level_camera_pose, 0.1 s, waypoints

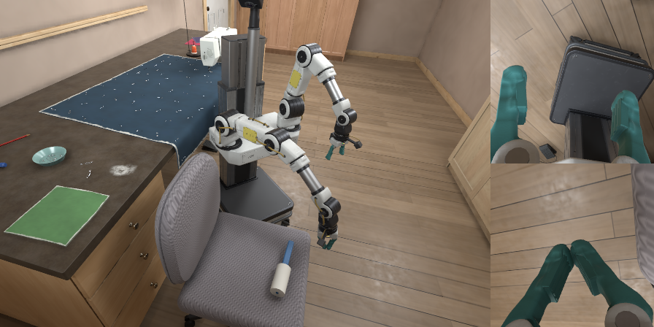R 365 899 631, 14 98 -15, -95 17 25, 0. L 447 706 990, 0 100 0, -87 0 -50, 72. Camera 1410, 3 62 79, 100 -4 0
R591725408514598485405517525000 L612676497500600500413500450072

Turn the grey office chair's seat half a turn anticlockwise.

R589735408514598485405517525000 L612677497
